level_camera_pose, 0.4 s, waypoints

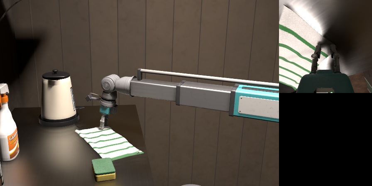R -154 559 1335, -19 98 7, 34 0 94, 24. Camera 1486, 0 30 96, 100 0 0
R462640584481598507534500594024

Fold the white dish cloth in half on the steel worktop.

R463640587485599506534500594024
